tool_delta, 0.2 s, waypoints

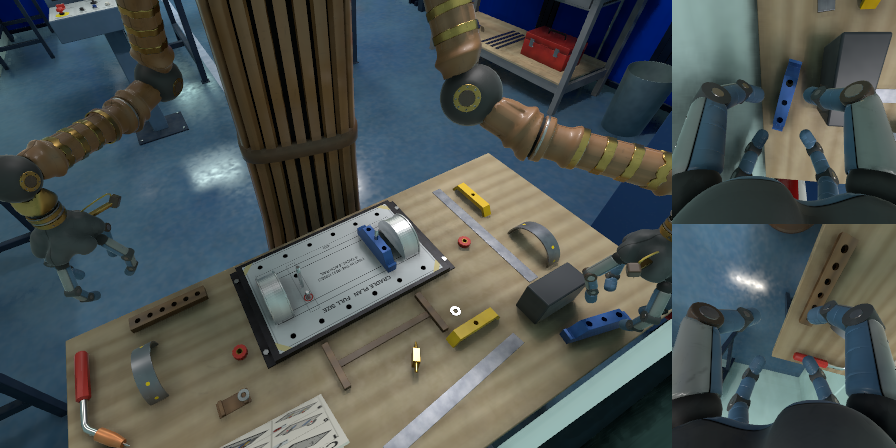R -577 660 467, 0 100 0, 6 0 -100, 95, tips 0 -57 179, 57 0 178, 0 58 178, -57 0 179. L 541 706 373, -15 97 -17, -95 -9 29, 81, tips 0 50 179, 51 0 179, 0 -50 179, -51 0 179. Base. Camera 813, -5 75 66, 100 6 0

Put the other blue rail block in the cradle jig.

R500500500500500500499i500500500m500500500r500500500 L500500526502500499500t500500500i500500500m500500500r500500500 B500500500
